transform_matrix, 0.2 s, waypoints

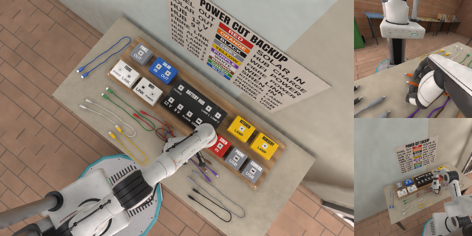R 494 19 6, -22 -36 -91, -85 52 0, 9, tips 25 45 154, 25 89 156, 9 62 106, -15 57 94, -30 56 85. Base. Camera 529 49 1277, 7 13 -99, 86 -51 0
matrix: -0.473 -0.852 -0.224 0.494 -0.772 0.524 -0.359 0.019 0.424 0.003 -0.906 0.006; gripper: 0.009; thumb: 0.025 0.045 0.154; index: 0.025 0.089 0.156; middle: 0.009 0.062 0.106; ring: -0.015 0.057 0.094; little: -0.030 0.056 0.085
base: 0.000 0.000 0.000

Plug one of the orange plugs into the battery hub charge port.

matrix: -0.473 -0.852 -0.224 0.494 -0.772 0.524 -0.359 0.019 0.423 0.003 -0.906 0.004
